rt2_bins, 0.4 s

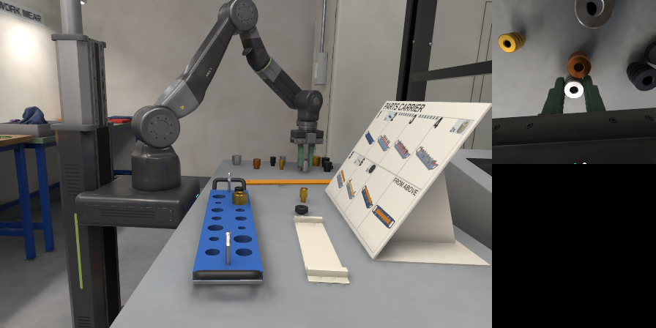R 535 238 36, -1 -1 -100, 95 30 -1, 25. Base. Camera 380 -954 264, -5 98 -20, 100 6 2

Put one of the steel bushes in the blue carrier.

0 118 103 175 128 128 128 255 128 128 128
